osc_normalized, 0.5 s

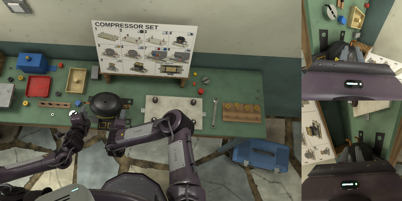R 480 23 124, 86 -2 -51, -51 4 -86, 22. L 483 206 136, 83 3 -56, 55 15 82, 22. Base. Camera 147 -127 1339, 32 2 -95, 6 -100 0

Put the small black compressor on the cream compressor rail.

[0.139, -0.006, -0.060, -0.037, -0.012, 0.037, 0.61, 0.147, 0.027, -0.128, 0.160, -0.093, -0.157, 0.59, 0.000, 0.000, 0.000]
